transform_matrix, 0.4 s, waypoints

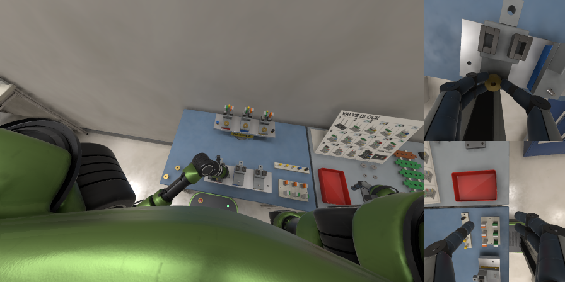R 240 -570 257, 7 -16 -98, -100 -6 -6, 69, tips 0 -44 146, 12 42 147, -12 42 147. L 256 6 102, -1 0 -100, 13 -99 0, 20, tips 0 18 145, 12 -18 146, -12 -19 146. Base. Camera 92 11 884, 43 8 -90, 19 -98 0
right matrix: 0.053 -0.996 0.071 0.240 -0.985 -0.064 -0.159 -0.570 0.163 -0.062 -0.985 0.257; gripper: 0.069; thumb: 0.000 -0.044 0.146; index: 0.012 0.042 0.147; middle: -0.012 0.042 0.147
left matrix: 0.991 0.135 -0.008 0.256 0.135 -0.991 -0.001 0.006 -0.008 -0.001 -1.000 0.102; gripper: 0.020; thumb: 0.000 0.018 0.145; index: 0.012 -0.018 0.146; middle: -0.012 -0.019 0.146
base: 0.000 0.000 0.000

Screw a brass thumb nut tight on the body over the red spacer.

right matrix: 0.053 -0.996 0.071 0.240 -0.985 -0.064 -0.159 -0.570 0.163 -0.061 -0.985 0.257; gripper: 0.070; index: 0.012 0.043 0.147; middle: -0.012 0.043 0.147
left matrix: 1.000 0.013 -0.008 0.256 0.013 -1.000 -0.007 0.005 -0.008 0.007 -1.000 0.101; gripper: 0.005; thumb: 0.000 0.008 0.141; index: 0.012 -0.010 0.143; middle: -0.012 -0.009 0.143
